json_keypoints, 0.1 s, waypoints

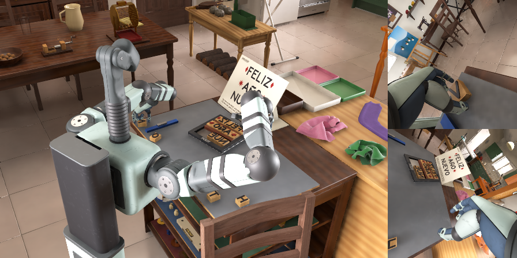R 436 -296 276, 0 0 -100, 97 26 0, 28, tips 12 11 104, 12 68 105, 5 37 63, -8 34 56. L 526 381 34, 0 0 -100, 72 -69 0, 36, tips 12 -5 104, 13 -73 105, 5 -36 62, -8 -34 55. Base. Camera -661 -837 1108, 66 50 -55, 61 -79 0
{"right": {"points": [436.1, -296.6, 396.2, 413.0, -302.8, 276.2, 459.5, -290.2, 276.2], "thumb": [12.2, 11.3, 104.3], "index": [12.3, 67.7, 105.3], "middle": [4.7, 36.7, 62.6], "ring": [-8.1, 33.6, 55.5]}, "left": {"points": [525.9, 380.5, 154.4, 546.0, 361.2, 34.4, 505.1, 400.1, 34.5], "thumb": [12.1, -5.3, 104.4], "index": [12.5, -72.6, 105.3], "middle": [5.4, -36.1, 62.2], "ring": [-8.5, -33.8, 55.1]}, "base": [0.0, 0.0, 0.000]}

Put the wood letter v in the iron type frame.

{"right": {"points": [436.1, -296.5, 396.2, 412.3, -302.8, 276.2, 459.7, -290.6, 276.2], "thumb": [12.2, 11.2, 104.3], "index": [12.3, 67.6, 105.1], "middle": [5.2, 36.7, 62.2], "ring": [-8.2, 33.7, 55.0]}, "left": {"points": [526.0, 379.8, 154.2, 543.2, 363.2, 34.2, 508.3, 396.6, 34.2], "thumb": [12.1, -11.9, 104.4], "index": [12.5, -66.1, 105.3], "middle": [5.5, -36.2, 61.8], "ring": [-8.5, -33.9, 54.6]}, "base": [0.0, -0.2, 0.001]}
